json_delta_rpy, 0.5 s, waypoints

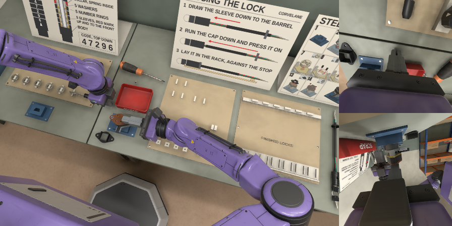R 398 11 85, -7 98 -20, -100 -7 -1, 0. L 458 128 21, 0 0 -100, 100 7 0, 3. Base. Camera 218 -217 787, 34 13 -93, 34 -94 0

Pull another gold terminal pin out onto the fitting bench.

{"right": {"position": {"x": 0.5, "y": -0.5, "z": -3.8}, "rotation": {"roll": -0.6, "pitch": 0.2, "yaw": -0.1}}, "left": {"position": {"x": 0.6, "y": -0.6, "z": 3.4}, "rotation": {"roll": 0.0, "pitch": 0.1, "yaw": 0.0}, "grip": 0.19}, "base": {"forward": 0.1, "left": 0.1, "turn_left": 0.0}}
